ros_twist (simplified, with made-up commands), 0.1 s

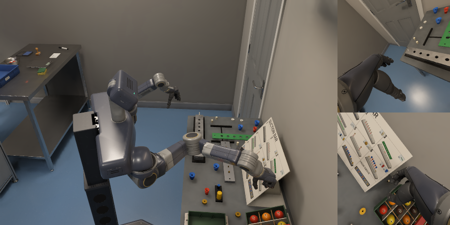R 592 -317 1057, 0 2 -100, 100 1 0, 31, tips 15 24 124, 24 69 126, 7 70 125, -10 40 66, -21 39 59. L 426 450 1072, 0 -1 -100, -82 -57 0, 96, tips 15 12 123, 21 -106 124, 4 -106 125, -13 -107 122, -28 -104 102. Base. Camera -26 -991 2023, 23 79 -56, 96 -29 -2

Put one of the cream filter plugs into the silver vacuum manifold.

right_twist: {linear: {x: 0.042, y: -0.021, z: -0.031}, angular: {x: 0.02, y: -0.02, z: 0.09}}
right_gripper: {position: 0.027}
right_thumb: {thumb_x: 0.000, thumb_y: 0.026, thumb_z: -0.005}
right_index: {index_x: 0.000, index_y: -0.019, index_z: -0.005}
right_middle: {middle_x: 0.000, middle_y: 0.000, middle_z: 0.000}
right_ring: {ring_x: 0.000, ring_y: 0.000, ring_z: 0.000}
right_little: {little_x: 0.000, little_y: 0.000, little_z: 0.000}
left_twist: {linear: {x: 0.000, y: 0.000, z: 0.000}, angular: {x: 0.00, y: 0.00, z: 0.00}}
left_gripper: {position: 0.096}
left_thumb: {thumb_x: 0.000, thumb_y: 0.000, thumb_z: 0.000}
left_index: {index_x: 0.000, index_y: 0.000, index_z: 0.000}
left_middle: {middle_x: 0.000, middle_y: 0.000, middle_z: 0.000}
left_ring: {ring_x: 0.000, ring_y: 0.000, ring_z: 0.000}
left_little: {little_x: 0.000, little_y: 0.000, little_z: 0.000}
cmd_vel: {linear: {x: 0.000, y: 0.000}, angular: {z: 0.00}}
